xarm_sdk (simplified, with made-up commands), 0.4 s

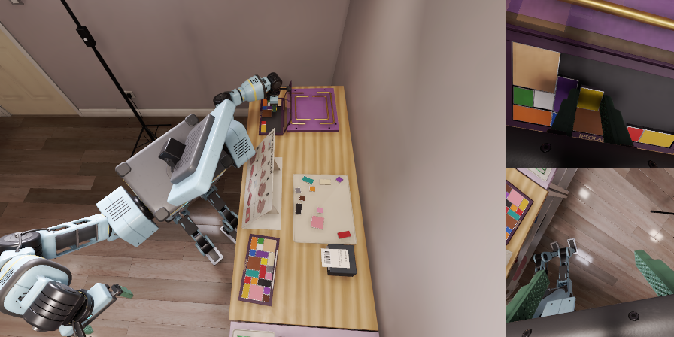R 358 -398 530, 0 0 -100, 0 -100 0, 110. L -134 722 48, 0 0 -100, 68 -73 0, 28. Base. Camera 690 -109 1310, -41 30 -86, 69 72 -7
right.set_servo_cartesian([358.2, -397.8, 530.0, 180.0, 0.0, 0.0])
right.set_gripper_position(850)
left.set_servo_cartesian([-134.2, 721.7, 47.8, 179.8, 0.2, 43.2])
left.set_gripper_position(220)
base.move(0.0, 0.0, 0.0)

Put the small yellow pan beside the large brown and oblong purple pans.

right.set_servo_cartesian([358.2, -398.1, 530.0, 180.0, 0.0, 0.0])
left.set_servo_cartesian([-134.4, 723.2, 35.5, 180.1, 0.0, 43.2])
left.set_gripper_position(182)
base.move(0.0, 0.1, 0.0)
